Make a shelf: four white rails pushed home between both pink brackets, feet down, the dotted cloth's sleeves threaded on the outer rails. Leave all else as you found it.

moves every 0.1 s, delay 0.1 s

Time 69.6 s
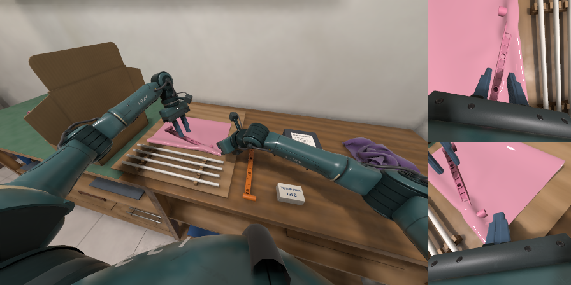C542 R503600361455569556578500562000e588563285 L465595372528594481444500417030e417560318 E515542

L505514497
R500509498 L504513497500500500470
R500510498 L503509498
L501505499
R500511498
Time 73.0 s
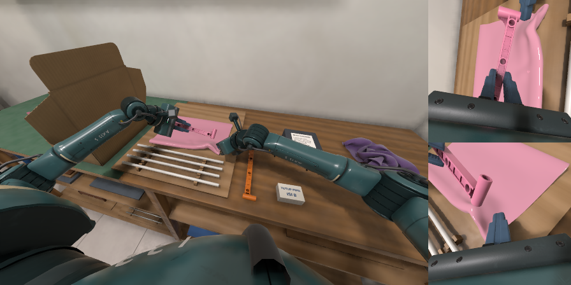C542 R503600361454569557578500562000e588564285 L469586373558567547471571435015e389570294 E515542

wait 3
R502511499
R502509499
R502507498
R503505498
R505505497 L501501501497499501500
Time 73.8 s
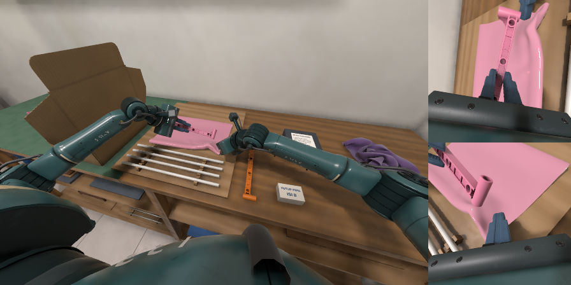C542 R503600361455569556578500562000e588563285 L469587373558567547471571435015e390570293 E515542

R508504497 L502502503494499502500
R509504496 L504503504489498504500
R509503496499500499524 L504504505484497506500
R508497496 L505504505482497507500
R507490496 L505504505482497507500
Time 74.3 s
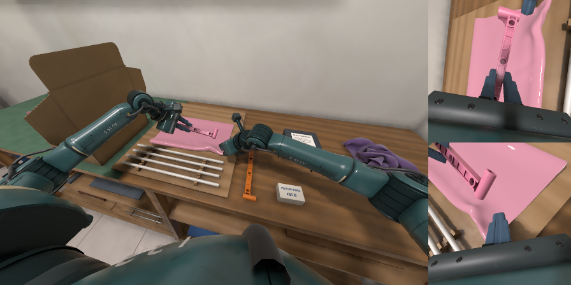C542 R506600359455570556578500562000e591563284 L470588374554574540470561426015e396569300 E515542

R504479496e507486501 L505504505482496507500
R504474495 L505503505482496507500
R503478496 L505503505483497507500
R502484497 L505503505483497507500
L505505505484497507500
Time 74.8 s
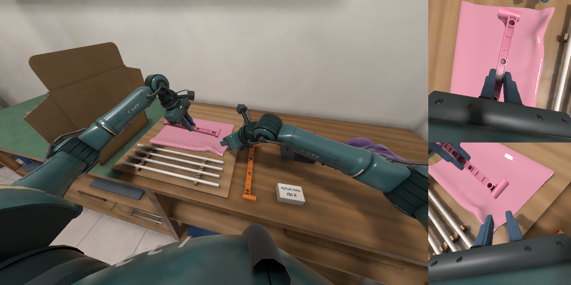C542 R509591357456570555578500562024e595557283 L473590377542590514471528408015e411565313 E515542

R500498500 L504507505485497506500
R500500500 L503513503490498504500
L502519501496499502519
R500500500 L500520500
L500516500
